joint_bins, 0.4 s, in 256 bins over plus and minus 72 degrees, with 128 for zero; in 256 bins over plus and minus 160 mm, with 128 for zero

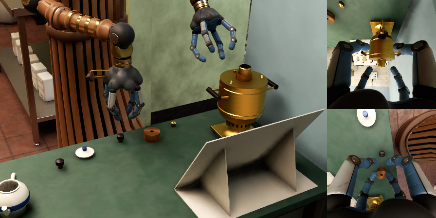R joints -41 -20 37 106 12 -90 -95, 418 -312 124, 0 0 -100, -18 98 0, 45, tips 0 -32 179, 32 0 179, 0 32 178, -33 0 178. L joints 4 -25 -13 121 13 -52 -69, 527 79 269, 66 -32 -68, -14 84 -53, 95, tips 0 57 179, 57 0 178, 0 -57 179, -57 0 179. Torso joints 623. Base. Camera 1418 -1290 908, -56 67 -48, 76 65 3

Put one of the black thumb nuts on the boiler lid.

129 127 127 119 129 138 126 59 128 128 128 128 128 128 128 128 128 128 128 128 128 128 128 128 128 128 128 124 128 128 128 128 128 128 128 128 128 128 128 128 128 128 128 128
